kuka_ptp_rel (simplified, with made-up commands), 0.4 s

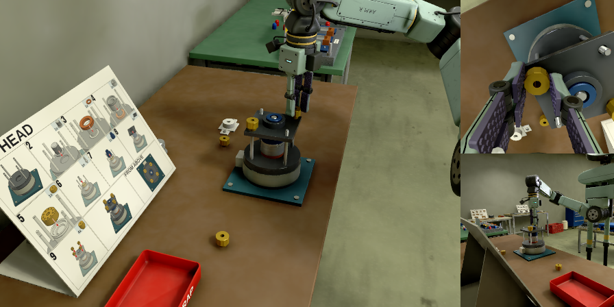R joints 85 107 -68 110 -66 103 53, 604 -187 184, 1 0 -100, 38 92 0, 26. Torso joints 615. Base. Camera 451 713 643, 28 -79 -55, -95 -32 -1

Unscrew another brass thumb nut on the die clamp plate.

PTP_REL {A1 -0.27, A2 -0.36, A3 0.16, A4 -0.11, A5 -0.17, A6 0.25, A7 -47.05}
GRIP(18.1)
